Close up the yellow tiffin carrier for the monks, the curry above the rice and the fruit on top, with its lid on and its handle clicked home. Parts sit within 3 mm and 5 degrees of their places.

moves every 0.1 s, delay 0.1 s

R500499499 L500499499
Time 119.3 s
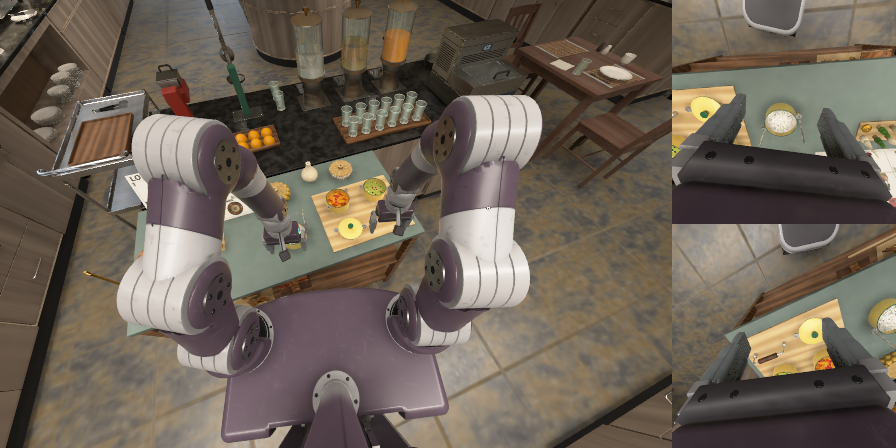C559 R543658342500600500401500490094e544541306 L462667327500600500401500490094e458545301

B503497506
B510489520
B518479537
B526471551
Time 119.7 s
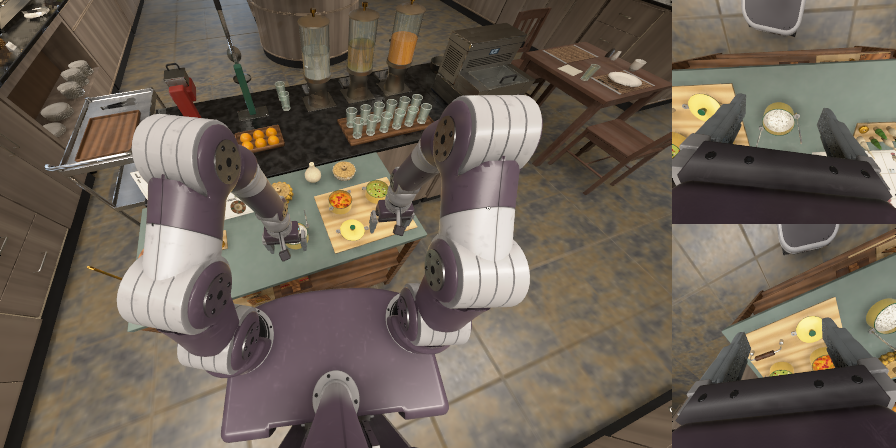C559 R543658342500600500401500490094e545541306 L462666328501600500401501490094e459545303

B530467559
B530467559
B527471552
B520478539
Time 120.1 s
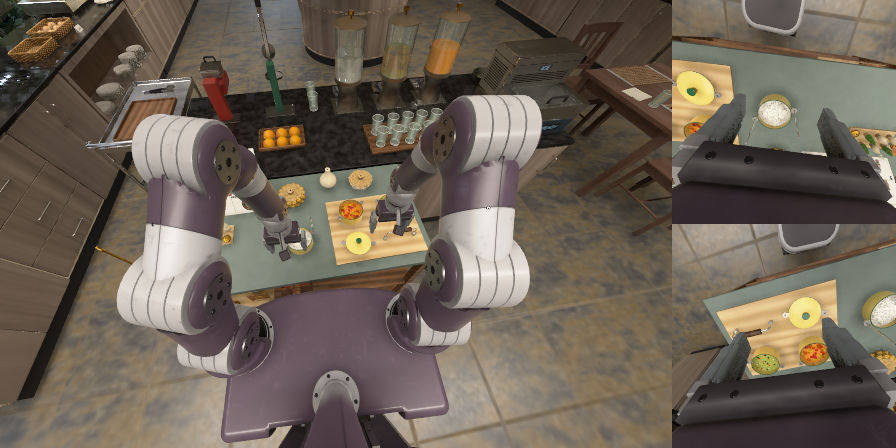C559 R542659341499600499401499490094e542541305 L461667327500600500401500490094e456544300

B510488522
hold
hold
hold
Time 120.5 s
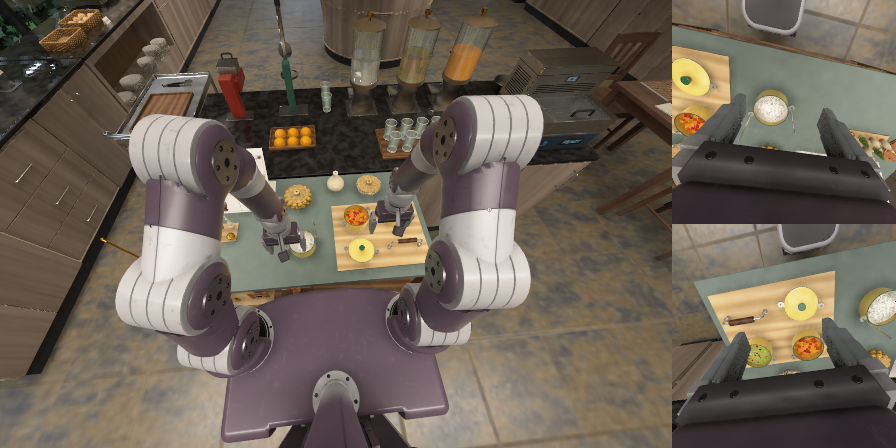C559 R542658341500600500401500490094e544541305 L461666326500600500401500490094e457544300

L501500501
hold
hold
hold
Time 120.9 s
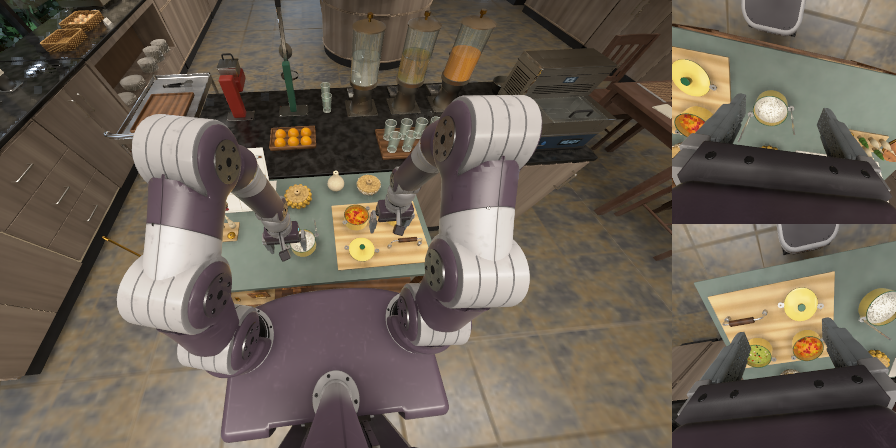C559 R543659342500600500401500490094e543541306 L461667327500600500401500490094e457545301

hold
hold
R500500500500501500500 L498499499
R501501502500502500500 L497499501
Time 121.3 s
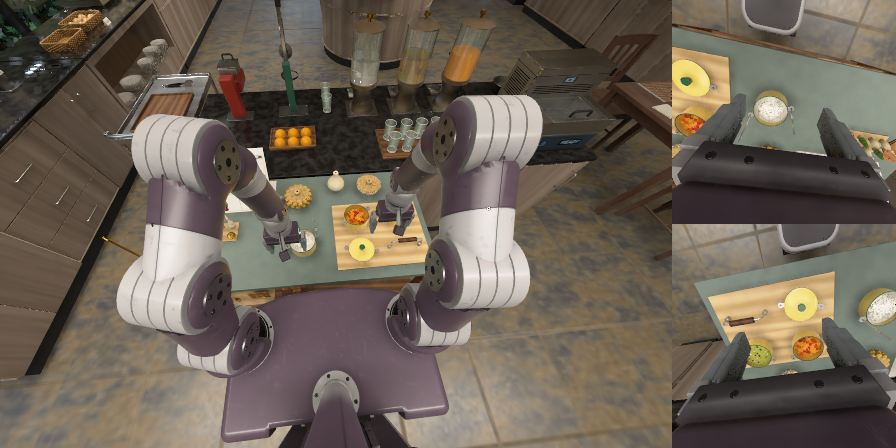C559 R543658342500600500400500490094e544541307 L461666327500600500401500490094e457544302

R503502505500504500500 L495499502500501500500
R504502506500507500500 L493498501500502499500
R505503508500509500500 L490498501501502499500
R506504509500511500500 L486498502501502499500
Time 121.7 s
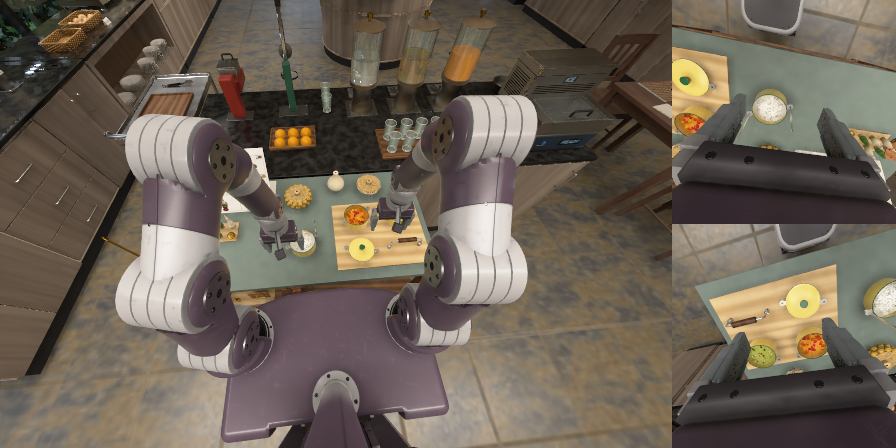C559 R545660345500600499400500502094e545543309 L458666328501600501400501493094e455544301

R507506512501514500500 L484498503500503499500
R509508514501516500494 L482498505500504499500
R511509516500517500500 L479499507501504499500
R511509517500518499494 L477498507501504499500
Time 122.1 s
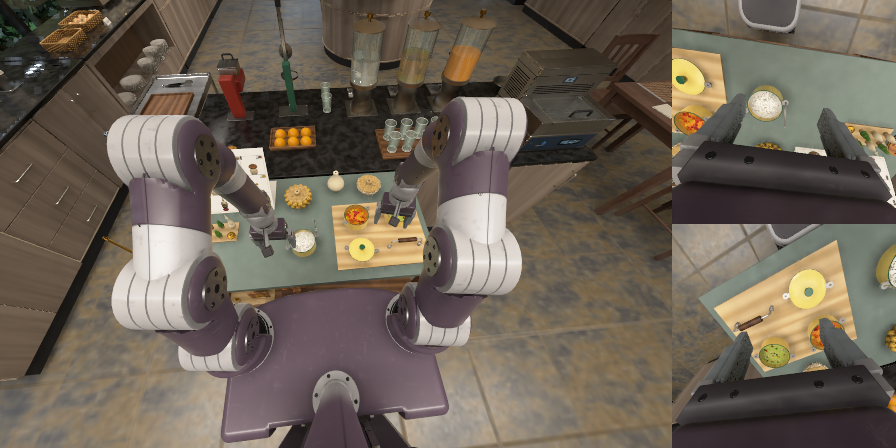C559 R549664352499600499404500526082e547547315 L449666331504600501400504498094e449545302

R511509517501519499500 L476498508501505499500
R511509516501519500494 L476498508501505499500
R510510515501519500500 L476498508501504499500
R510510515501518500494 L476498509501504499500
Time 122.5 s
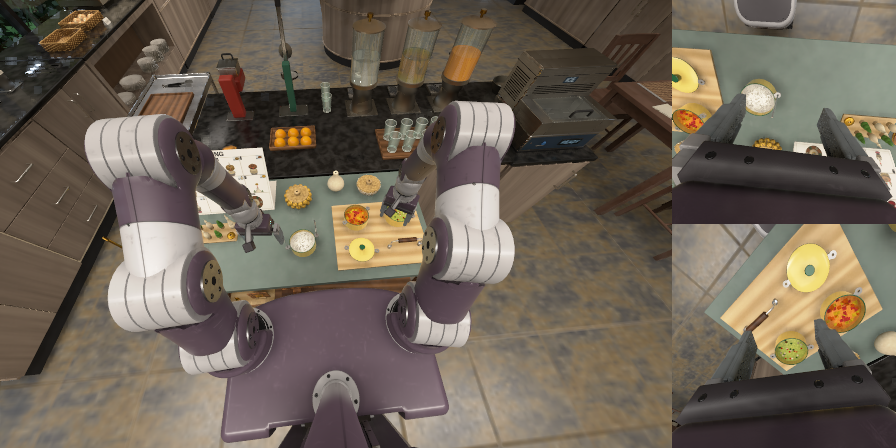C559 R553668359500600499413500550076e550552321 L440665334506600502400506505094e442545302

R510510515500518500500 L476499510501505499500
R510511515500519499494 L475499511501505499500
R510512515501519499500 L476499512501504499500
R510512515501518500494 L477500511501504499500
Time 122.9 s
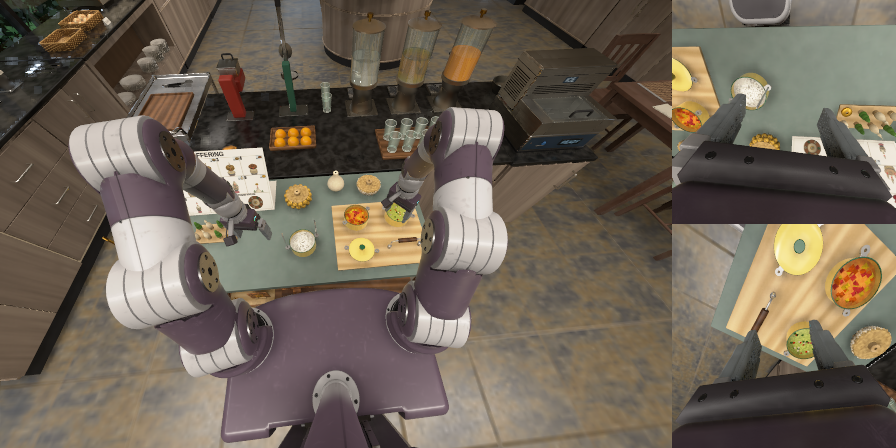C559 R557673366500600499431500572064e552559326 L430665339509600502401509512094e436548304

R510512516501518500500 L478500512501505499500
R510513515501519500494 L479501513501505499500
R510514514501519500500 L480501515501504499500
R509514514501518500494 L481502516501504499500
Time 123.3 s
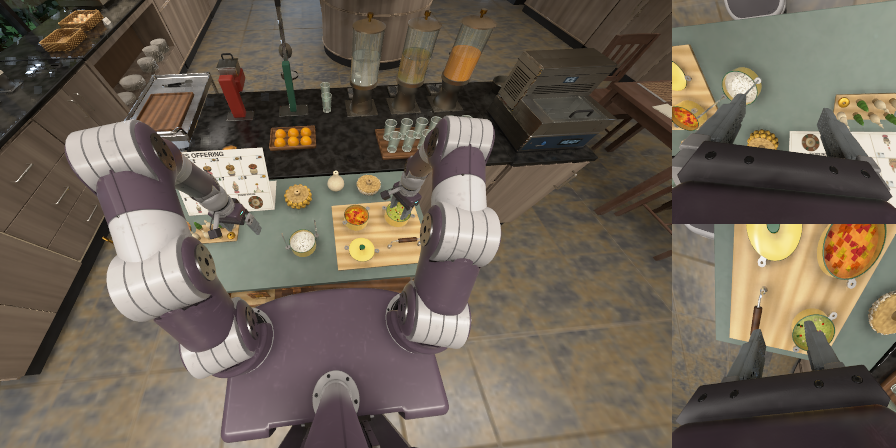C559 R562680373499600500454500589052e555566332 L420665346512599503402511519094e430552307

R509515513500518499500 L481503516501504499500
R508515512500519499494 L482503516501505499500
R507516511501519500500 L482503517501505499500
R507516510501518500494 L483503518501504499500
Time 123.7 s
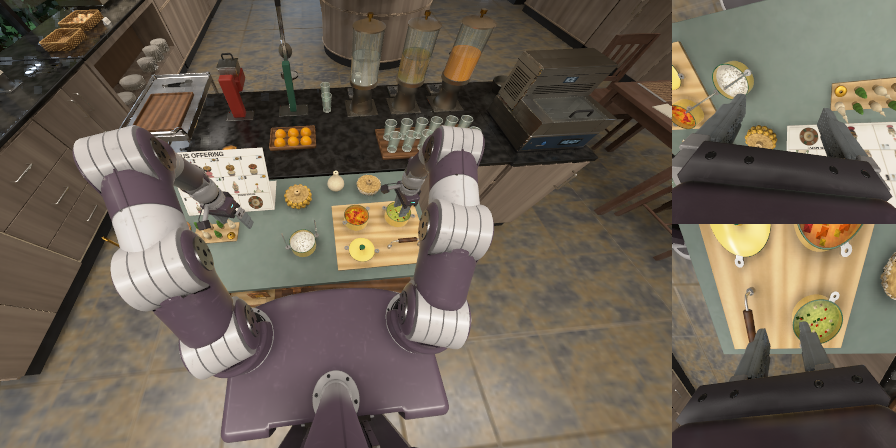C559 R566688379500600499485501599034e558575336 L411667354514599502405513527094e424557311

R507517509501518500500 L484503519501504499500
R507518509501518500494 L485503519501504499500
R505519507501518500500 L488504519502504499500
R504519505501517500500 L491505517502504499500
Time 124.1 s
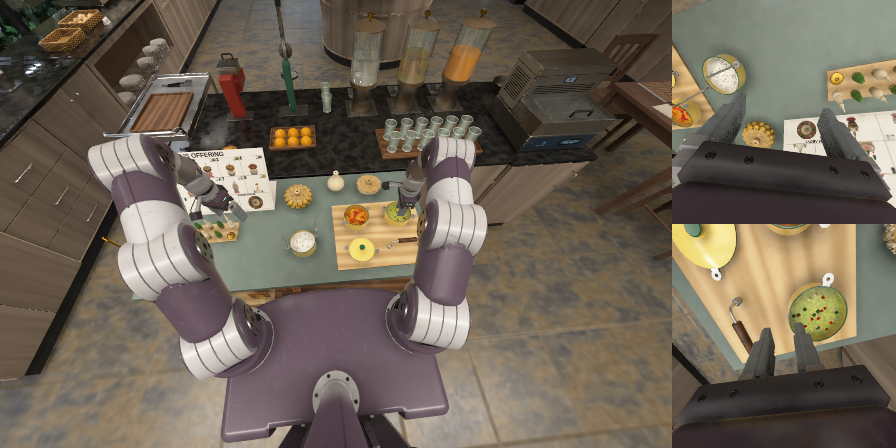C559 R568696383499600500512500599028e560584339 L405669363517599502407515533094e420564315

R504517504501515500500 L492504514501503499500
R503514503501512499500 L493503511501503499500
R501510501500509499500 L495502509
R500508499500507500500 L496501507501501500500
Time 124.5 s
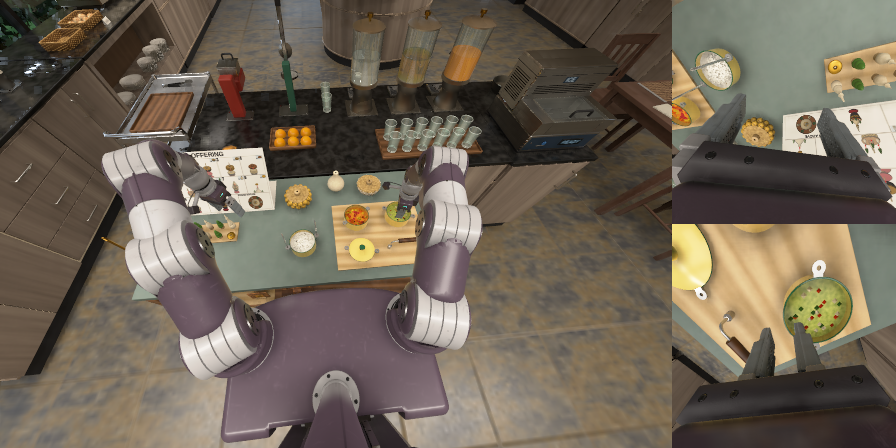C559 R569702384500600500527500596028e560590341 L403671367518598502408516536094e418570318

R500505498501505500500 L498500504500501500500
R501502498501503500500 L499500502
hold
R500500499500501500500
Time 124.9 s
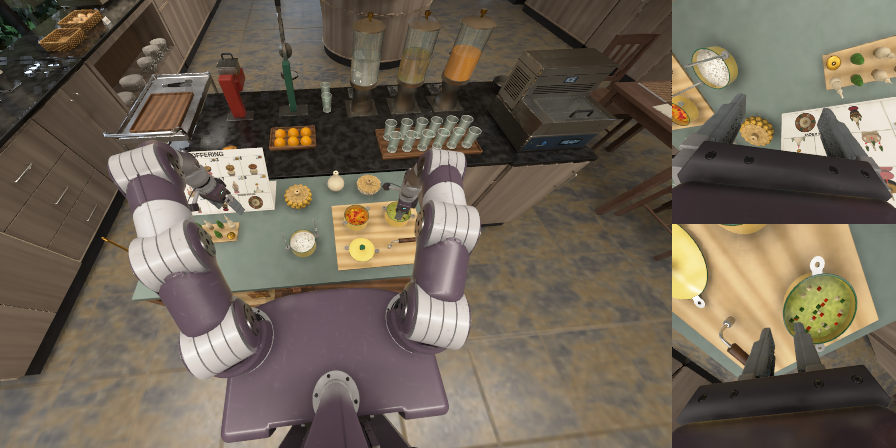C559 R569703384500600500532500595028e560591341 L402671369518598502409516537094e417572319

hold
R500499499
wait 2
L500498498
R501498498
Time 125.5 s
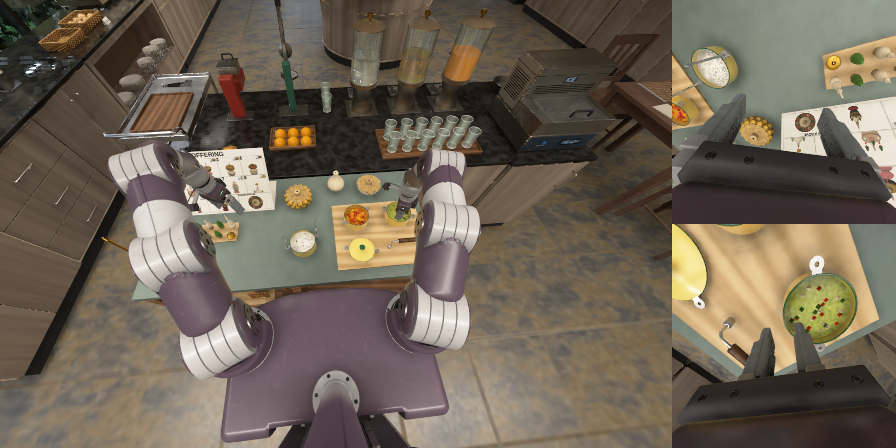C559 R569704384500600500533500594028e560591341 L402671369518598502409516537094e417572319

L501498498
hold
hold
hold
R500501499
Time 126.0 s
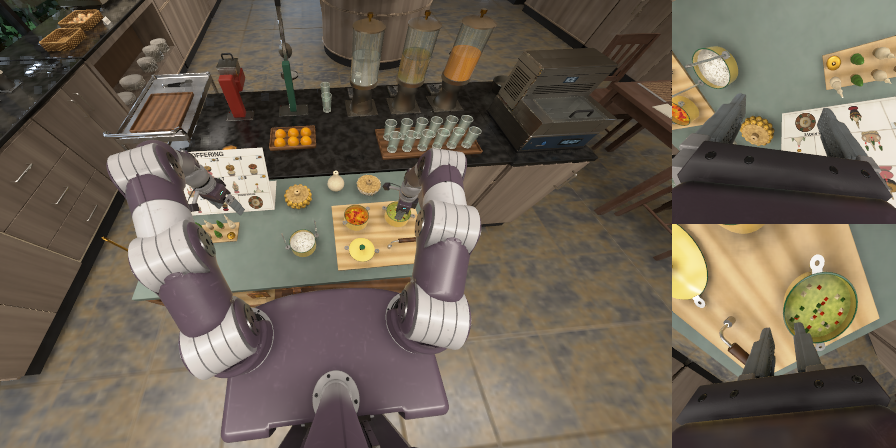C559 R569703384500600500533500594028e560591341 L402671369518598502409516537094e418571319

R499503498500500500503
R500507498
R500512499500500500495
R500516500
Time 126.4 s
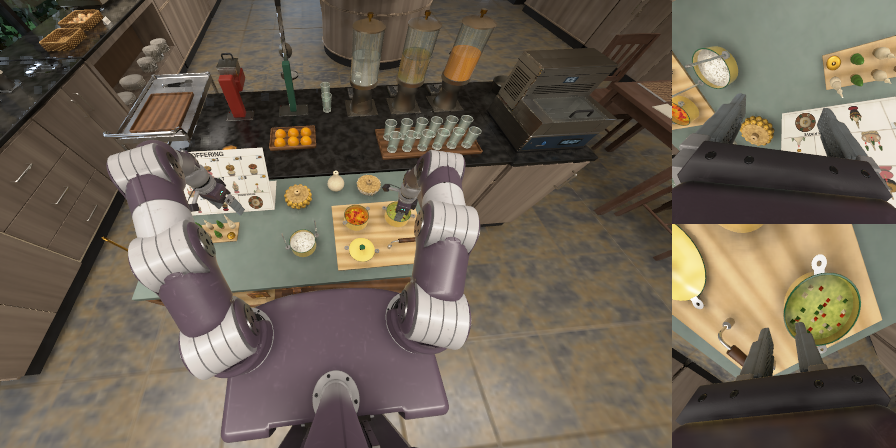C559 R569708384500600500533500594024e561594342 L402671369518598502409516537094e418571319

R501517501
R501518499
R501518498501500500497
R500516499501500500507
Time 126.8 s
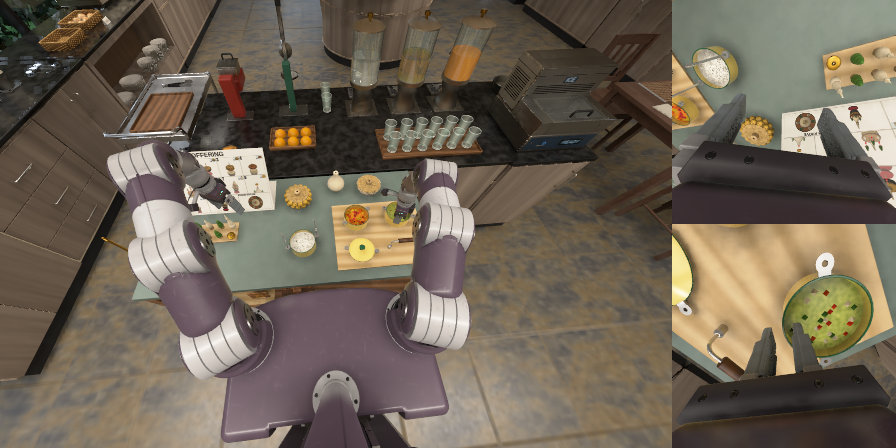C559 R569716384500600500533500594021e561602342 L402671369518598502409516537094e418571319

R500513499
R500509499
R500505499
R500502499
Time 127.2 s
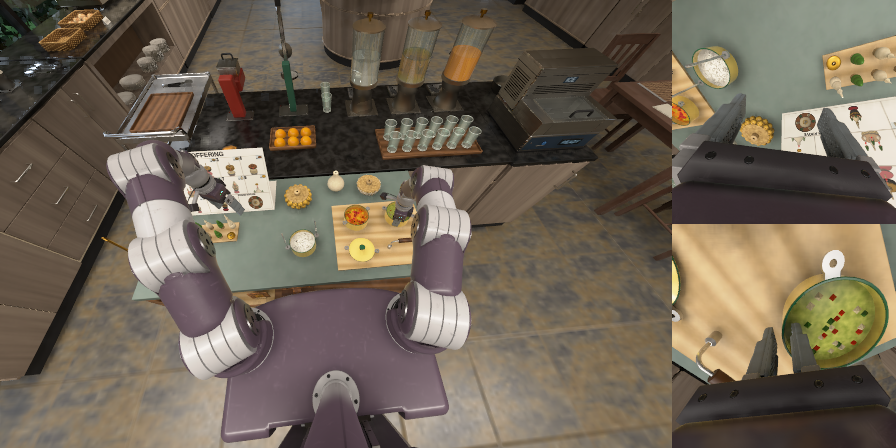C559 R569720384500600500533500594021e561606343 L402671369518598502409516537094e418571319

R500500499500499500503
R500500499500499500503
R500500499500500500486
hold
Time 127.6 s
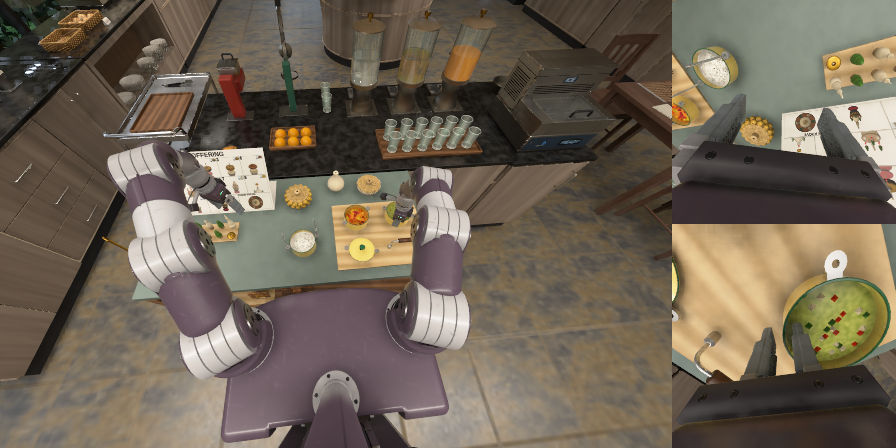C559 R569720384500600500532500595010e561606343 L402671369518598502409516537094e418571319

hold
hold
R500500499500500500490
hold
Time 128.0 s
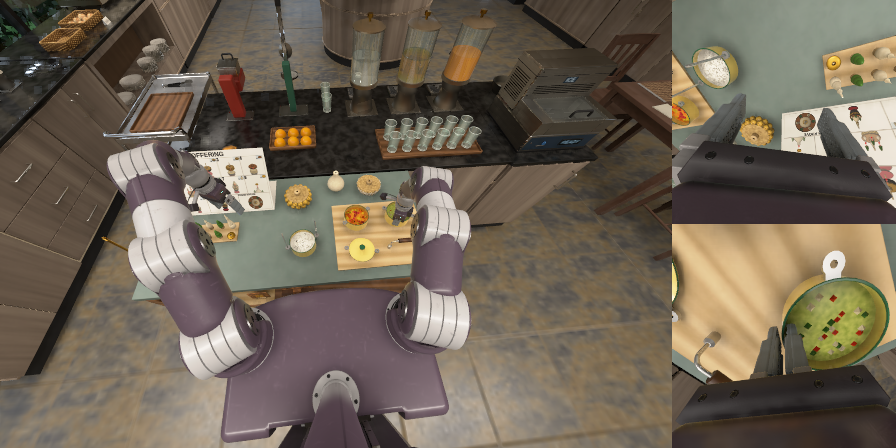C559 R569720384500600500533500595006e561606343 L402671369518598502409516537094e418571319

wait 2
R500499499
R500498499
R500495499
R500491498
